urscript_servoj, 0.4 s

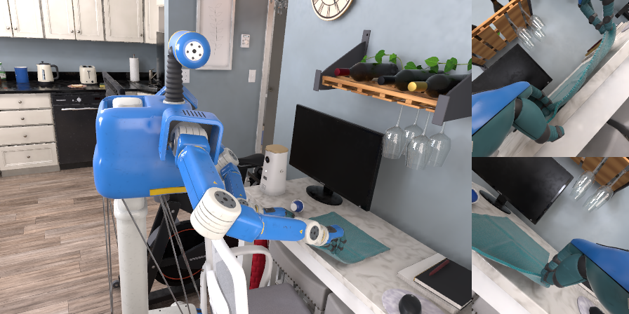R joints -7 79 -18 105 55 -8 21, 532 -416 978, 39 14 -91, 89 19 41, 0, tips 15 41 125, 22 50 126, 4 50 125. L joints 48 -2 -90 82 -26 -94 101, 476 -177 916, 59 -1 -81, -81 2 -59, 34, tips 15 -23 125, 21 -71 125, 4 -72 125. Torso joints 730. Base. Camera -120 -1244 1654, 30 89 -35, 95 -30 6
servoj([-0.1306, 1.3798, -0.3170, 1.8388, 0.9682, -0.1419, 0.3646]) # right
rq_move(255) # right
set_thumb([0.015, 0.041, 0.125]) # right
set_index([0.022, 0.050, 0.126]) # right
set_middle([0.004, 0.050, 0.125]) # right
servoj([0.8312, -0.0314, -1.5765, 1.4365, -0.4592, -1.6489, 1.7695]) # left
rq_move(165) # left
set_thumb([0.015, -0.023, 0.125]) # left
set_index([0.021, -0.071, 0.125]) # left
set_middle([0.004, -0.072, 0.125]) # left
set_torso([0.730])
set_base([0.000, 0.000, 0.0000])

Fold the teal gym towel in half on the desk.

servoj([-0.1299, 1.3801, -0.3179, 1.8383, 0.9688, -0.1415, 0.3645]) # right
set_thumb([0.019, 0.073, 0.110]) # right
set_index([0.018, 0.028, 0.115]) # right
set_middle([0.005, 0.040, 0.120]) # right
servoj([0.8317, -0.0299, -1.5727, 1.4385, -0.4584, -1.6480, 1.7655]) # left
rq_move(206) # left
set_thumb([0.015, -0.032, 0.125]) # left
set_index([0.021, -0.064, 0.125]) # left
set_middle([0.004, -0.064, 0.125]) # left
